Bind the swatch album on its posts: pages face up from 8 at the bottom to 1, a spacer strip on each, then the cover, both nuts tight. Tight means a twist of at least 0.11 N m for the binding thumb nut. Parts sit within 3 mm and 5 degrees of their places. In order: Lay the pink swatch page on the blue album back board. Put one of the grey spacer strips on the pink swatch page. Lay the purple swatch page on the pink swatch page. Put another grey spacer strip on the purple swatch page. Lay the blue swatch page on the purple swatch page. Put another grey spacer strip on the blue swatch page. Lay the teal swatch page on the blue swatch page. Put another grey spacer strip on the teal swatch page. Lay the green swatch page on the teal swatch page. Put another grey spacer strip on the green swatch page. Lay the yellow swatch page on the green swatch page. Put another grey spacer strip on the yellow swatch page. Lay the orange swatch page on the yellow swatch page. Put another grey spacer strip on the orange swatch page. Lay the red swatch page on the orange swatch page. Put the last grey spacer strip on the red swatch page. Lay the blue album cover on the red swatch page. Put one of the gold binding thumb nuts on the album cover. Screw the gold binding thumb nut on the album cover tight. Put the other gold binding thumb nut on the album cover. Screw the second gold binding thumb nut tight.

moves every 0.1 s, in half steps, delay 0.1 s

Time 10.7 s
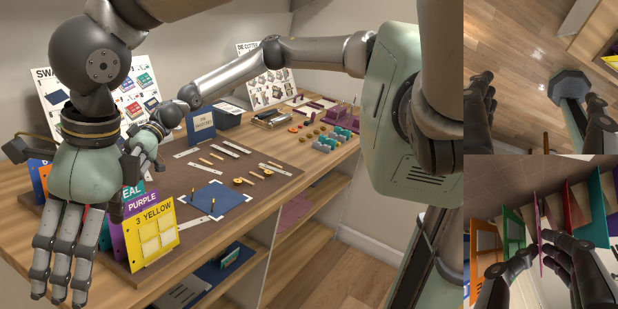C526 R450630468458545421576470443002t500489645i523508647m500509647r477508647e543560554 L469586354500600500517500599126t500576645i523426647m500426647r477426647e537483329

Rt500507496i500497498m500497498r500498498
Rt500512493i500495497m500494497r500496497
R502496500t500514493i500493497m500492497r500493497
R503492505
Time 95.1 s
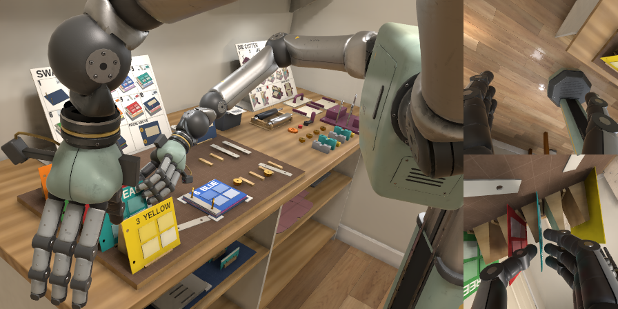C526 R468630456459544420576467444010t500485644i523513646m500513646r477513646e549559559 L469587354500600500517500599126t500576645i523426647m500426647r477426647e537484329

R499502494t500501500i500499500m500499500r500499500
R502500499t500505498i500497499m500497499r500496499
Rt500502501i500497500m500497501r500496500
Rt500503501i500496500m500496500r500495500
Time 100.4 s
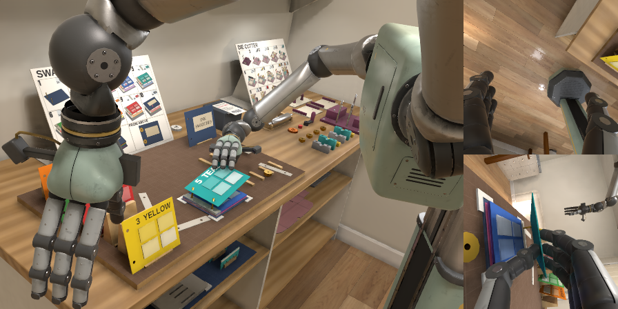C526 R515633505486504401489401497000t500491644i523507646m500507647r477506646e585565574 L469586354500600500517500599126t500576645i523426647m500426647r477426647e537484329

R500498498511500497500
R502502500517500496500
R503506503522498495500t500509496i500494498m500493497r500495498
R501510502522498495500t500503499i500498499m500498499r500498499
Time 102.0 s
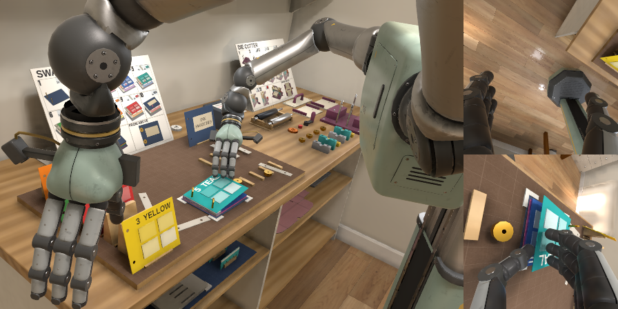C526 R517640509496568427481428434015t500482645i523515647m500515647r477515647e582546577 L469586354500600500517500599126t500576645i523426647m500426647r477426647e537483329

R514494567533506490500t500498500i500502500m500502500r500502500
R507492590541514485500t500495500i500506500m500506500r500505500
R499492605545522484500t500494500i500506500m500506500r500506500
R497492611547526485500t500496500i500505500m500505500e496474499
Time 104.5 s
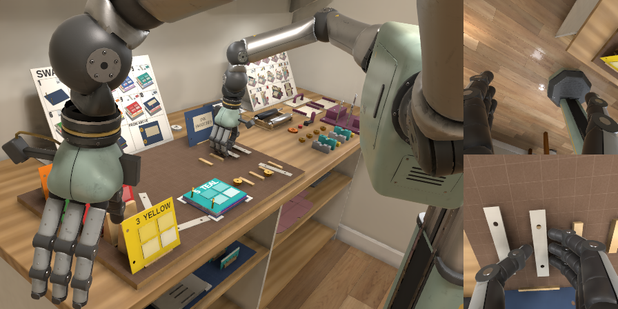C526 R518645564500600500440501420020t500480645i523519647m500518647r477517647e582539577 L469586354500600500517500599126t500576645i523426647m500426647r477426647e537483329

Rt500506498i500497499m500497499r500496499
Rt500509497i500496499m500496498r500495498
Rt500508497
Ri500496499m500496499
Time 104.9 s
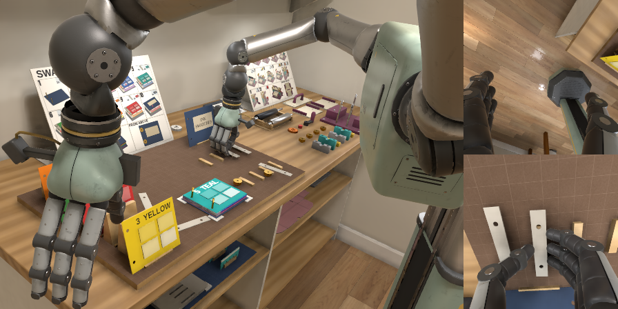C526 R518645564500600500440501420016t500482645i523516646m500516646r477515647e582539577 L469586354500600500517500599126t500576645i523426647m500426647r477426647e537483329

R500494498m500496499r500496499
R501490494
R500482482r500496499
R497474462500498500500t500504499
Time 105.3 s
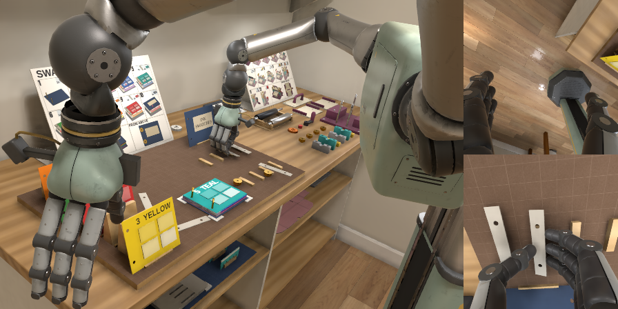C526 R518644564500600500440500420009t500486643i523514646m500513646r477513646e582538577 L469586354500600500517500599126t500576645i523426647m500426647r477426647e537483329

R488472431t500495502i500502501m500503501r500503501
R482474405t500494503r500504501
R507504522
hold
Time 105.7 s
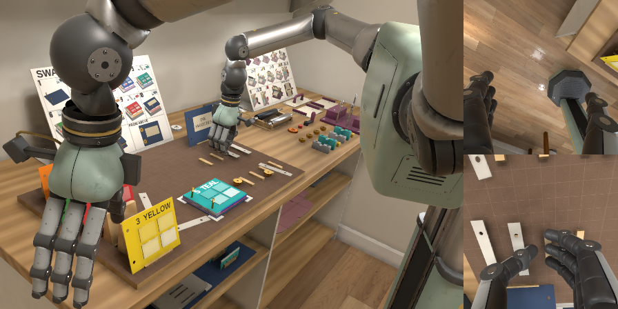C526 R515639550500600500441500419010t500486644i523514646m500514646r477513646e577537575 L470586354500600500517500599126t500576645i523426647m500426647r477426647e537483329

hold
hold
hold
R501494504
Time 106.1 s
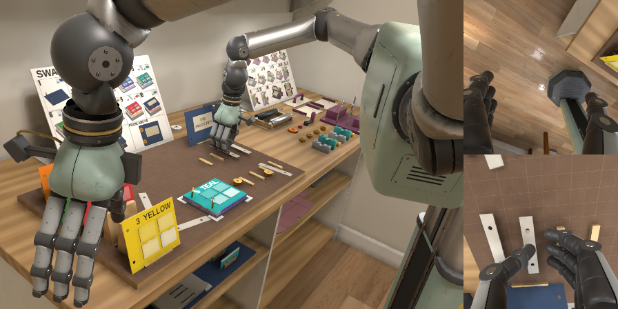C526 R517641559500600500441500419014t500483645i523515646m500515646r477515646e581538577 L470586354500600500517500599126t500576645i523426647m500426647r477426647e537483329

R503490513t500498500i500502500m500502500r500502500
R505494522t500495500i500506500m500506500r500506500
R508502525t500494500i500507500m500507500r500507500
R506510518t500495500r500505500
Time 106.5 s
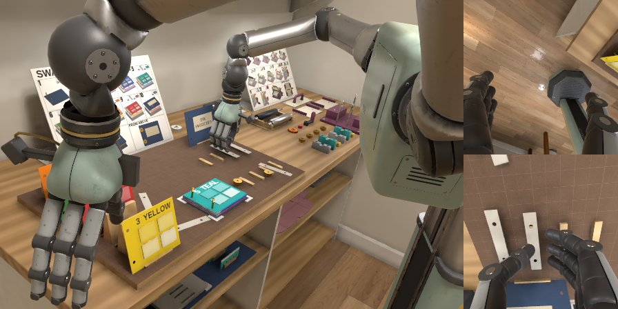C526 R517640561500600500441500419017t500482645i523517646m500517646r477517646e582538577 L469586354500600500517500599126t500576645i523426647m500426647r477426647e537483329

R502514509
hold
R500500498
hold
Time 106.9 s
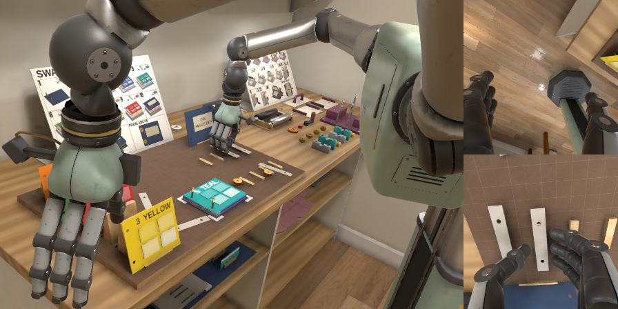C526 R518643564500600500441500419027t500477645i523522646m500522646r477522646e583539577 L469586354500600500517500599126t500576645i523426647m500426647r477426647e537483329

hold
R502504499e492492498
R504510499e492498498
R502510499e492502498
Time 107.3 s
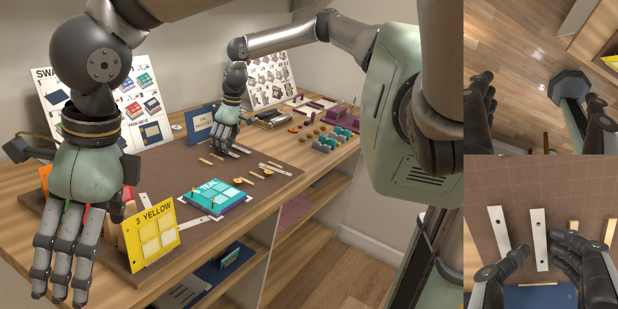C526 R518643564500600500441500419028t500477645i523522646m500522646r477522646e582538577 L469586354500600500517500599126t500576645i523426647m500426647r477426647e537483329

R504510499
R502506499
Rt500502500i500499500m500499500r500499500
Rt500505500i500495500m500496500r500495500
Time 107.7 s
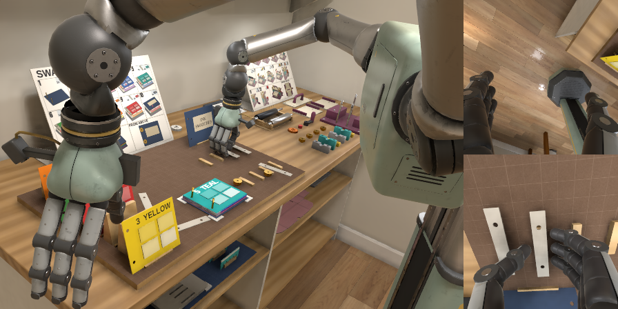C526 R518645564500600500441501419028t500477645i523522646m500522646r477522646e582539577 L469586354500600500517500599126t500576645i523426647m500426647r477426647e537483329

R500498498
Rt500505500i500495500m500496500r500495500
Ri500496500m500496500
Rt500503499i500499500m500499500r500499500
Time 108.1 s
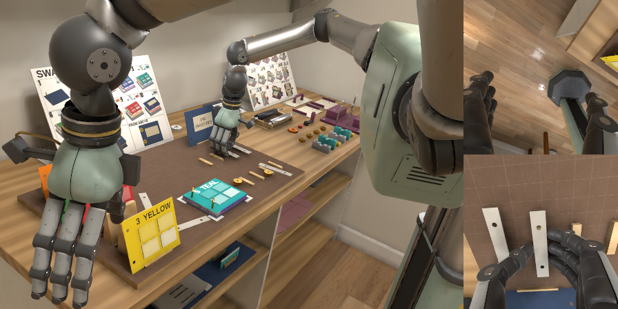C526 R518646563500600500441500419020t500481645i523518646m500519646r477517647e582539577 L469586354500600500517500599126t500576645i523426647m500426647r477426647e537483329

Rt500506497i500498499m500498499r500498499
Rt500509497i500497499m500497499r500496499
Rt500508497
Ri500495498r500495498
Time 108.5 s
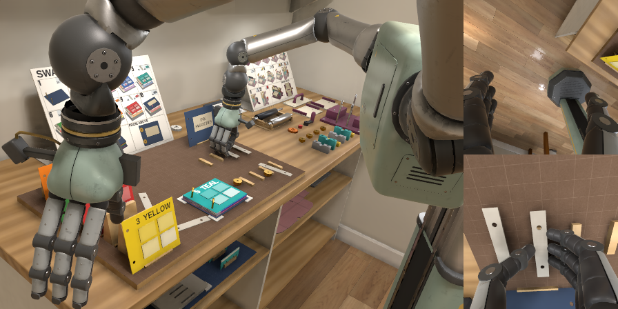C526 R518646563500600500441500419016t500483644i523517647m500517646r477517647e582539577 L469586354500600500517500599126t500576645i523426647m500426647r477426647e537483329

Rm500496499
R502494499
R501488496
R498482481
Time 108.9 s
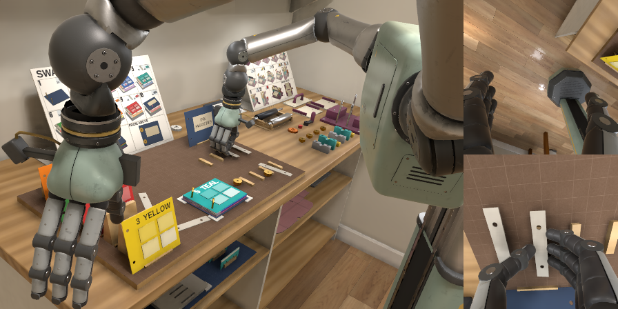C526 R518645563500600500441500419014t500484644i523516646m500516646r477516646e582539577 L469586354500600500517500599126t500576645i523426647m500426647r477426647e537483329

R496480460i500498500m500499500r500498500
R490482432t500495503i500502502m500501502r500502502
R488486406t500494503
R505500522m500501501
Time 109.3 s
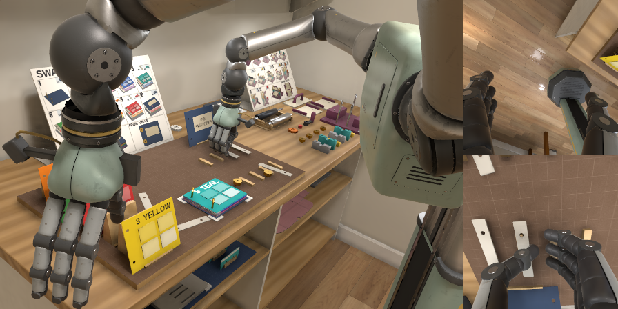C526 R516641552500600500441500419010t500487643i523514646m500515646r477514646e579538576 L469586354500600500517500599126t500576645i523426647m500426647r477426647e537483329

hold
hold
hold
R500498498
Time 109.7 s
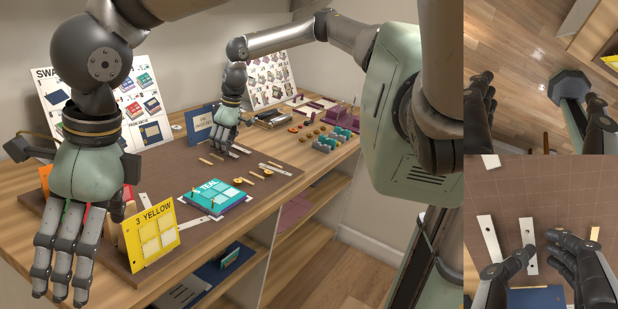C526 R517642558500600500441500419014t500484645i523515647m500515647r477515647e581539577 L470586354500600500517500599126t500576645i523426647m500426647r477426647e537483329

R500496498
R501492504
R503488513t500498500i500502500m500502500r500502500
R505492522t500494500i500505500m500505500r500505500
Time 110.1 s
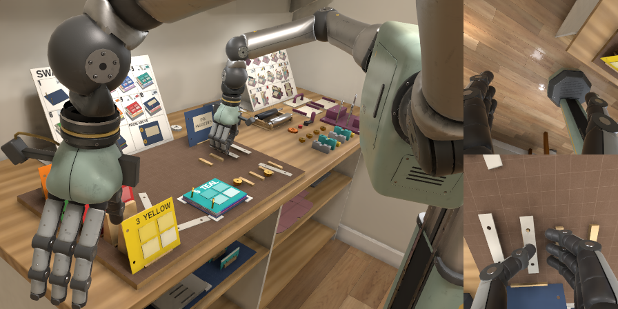C526 R517641558500600500441501419014t500484645i523515647m500515647r477515647e581539577 L469587354500600500517500599126t500576645i523426647m500426647r477426647e537483329

R506500524500502500500t500493500i500507500m500507500r500507500
R504508516i500505500m500505500
R501512506
hold
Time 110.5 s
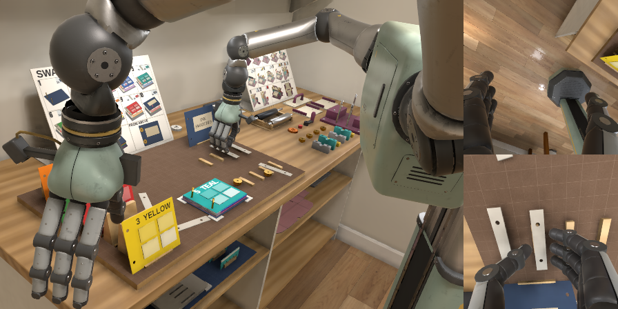C526 R517642563500600500440500420026t500477645i523521647m500521647r477521647e583539577 L469586354500600500517500599126t500576645i523426647m500426647r477426647e537483329

hold
R502498499
hold
R502500499
R502504499
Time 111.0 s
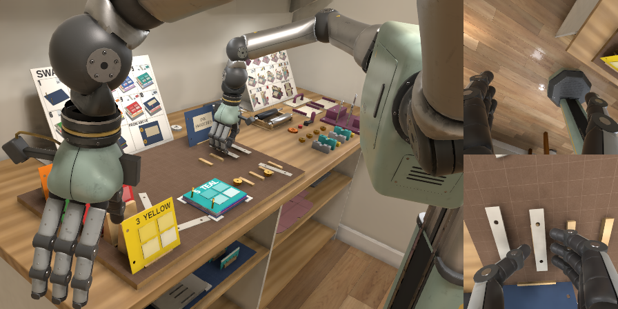C526 R517642563500600500440500420027t500476645i523522647m500522647r477522647e582539577 L469586354500600500517500599126t500576645i523426647m500426647r477426647e537483329

R502508499e492496498
R502512499
R502510499
R504506499
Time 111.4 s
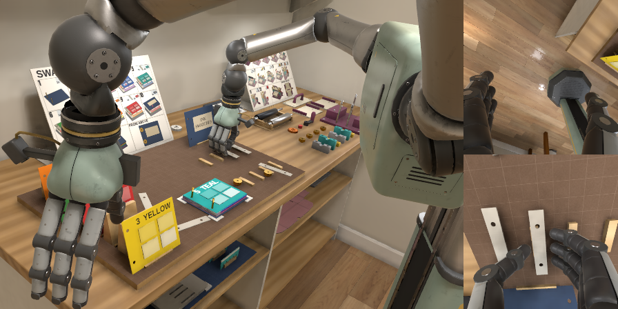C526 R517645563500600500440500420027t500476645i523522647m500522647r477522647e581539577 L469586354500600500517500599126t500576645i523426647m500426647r477426647e537483329

Rt500503500i500497500m500497500r500497500
Rt500506500i500494500m500494500r500494500
hold
Rt500502499i500499499m500498499r500499499
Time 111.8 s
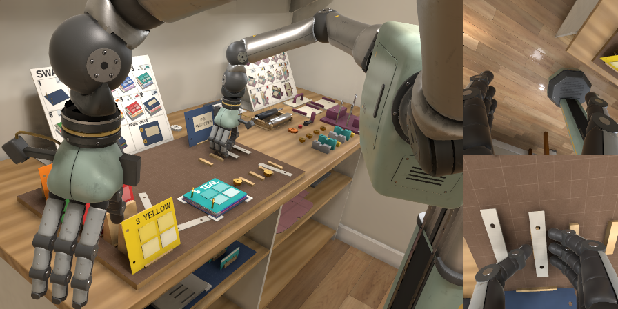C526 R518645563500600500440500420021t500480645i523518647m500518647r477519647e581539577 L469586354500600500517500599126t500576645i523426647m500426647r477426647e537483329

Rt500505498i500498499m500498499r500498499
Rt500508497i500497499m500497499r500497499
Rt500508497i500496499m500496499r500496499
Rm500496499
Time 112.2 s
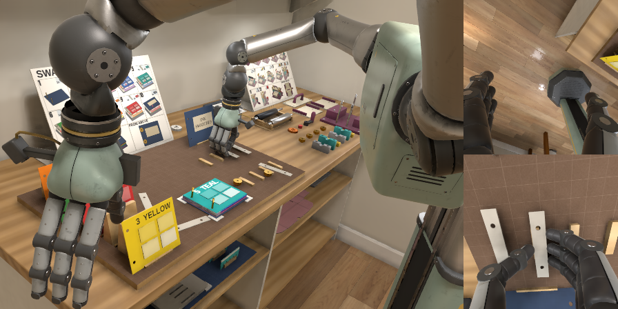C526 R518645563500600500440501420016t500482644i523516646m500516646r477516646e581539577 L469586354500600500517500599126t500576645i523426647m500426647r477426647e537483329

Rt500507498i500496499m500496499
R500494498
R499488494r500497499
R499482479
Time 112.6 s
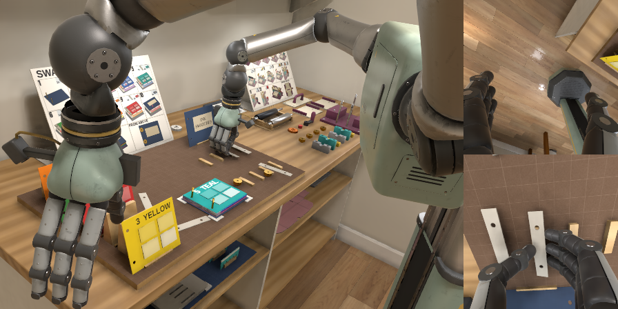C526 R517645563500600500440500420010t500486643i523514646m500514646r477515646e581539577 L469586354500600500517500599126t500576645i523426647m500426647r477426647e537483329

R496480458t500503499i500498500m500498500r500497500
R488480425501500502500t500495502i500503501m500503501r500502501
R484482399m500503501
R509504531499500498500i500503501
